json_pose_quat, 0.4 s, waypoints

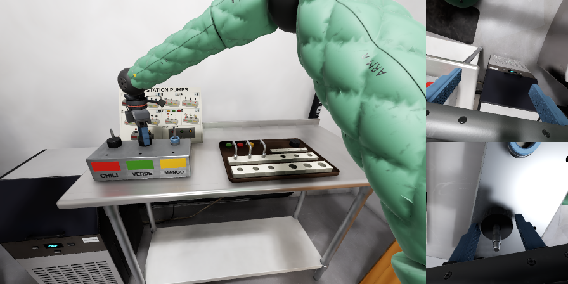R 753 200 1057, 0 0 -100, -88 -47 0, 58. L 484 515 1201, 0 0 -100, 0 100 0, 110. Base. Head -6 27. Camera 150 -2 1343, 88 -10 -46, -10 -99 1
{"right": {"position": [0.753, 0.200, 1.057], "rotation": [0.001, 0.857, -0.515, -0.001], "gripper": 0.058}, "left": {"position": [0.484, 0.515, 1.201], "rotation": [0.000, 0.000, 1.000, 0.000], "gripper": 0.110}, "base": [0.000, 0.000, 0.000], "head": [-0.105, 0.473]}

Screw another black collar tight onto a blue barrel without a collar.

{"right": {"position": [0.753, 0.200, 1.056], "rotation": [0.001, 0.990, -0.142, -0.002]}, "left": {"position": [0.485, 0.515, 1.200], "rotation": [0.001, 0.000, 1.000, 0.002]}, "base": [0.000, 0.001, 0.001], "head": [-0.102, 0.472]}
